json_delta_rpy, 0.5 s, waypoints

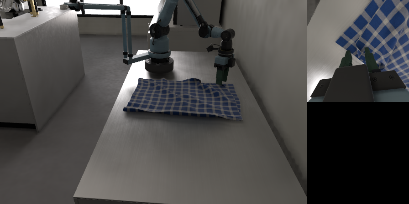R 361 73 31, 0 -1 -100, 17 -99 0, 36. Camera 1011 -885 540, -67 56 -49, 64 77 0

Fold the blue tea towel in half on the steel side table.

{"arm": {"position": {"x": -0.5, "y": 1.0, "z": -12.2}}}
